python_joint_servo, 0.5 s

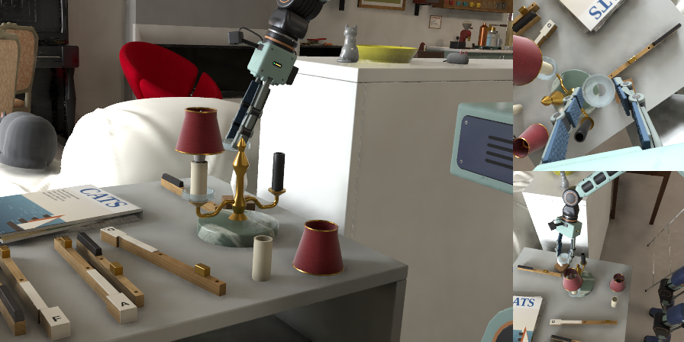R joints 12 62 32 72 -9 44 -67, 669 161 167, 10 36 -93, 97 -24 0, 57. Torso joints 430. Camera -404 650 384, 87 -43 -23, -43 -90 5
arm.servo_j([0.212, 1.074, 0.550, 1.254, -0.159, 0.767, -1.174])
arm.gripper.move(0.057)
torso.move(0.430)

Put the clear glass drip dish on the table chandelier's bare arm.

arm.servo_j([0.396, 0.908, 0.595, 1.582, -0.135, 0.667, -1.245])
arm.gripper.move(0.053)
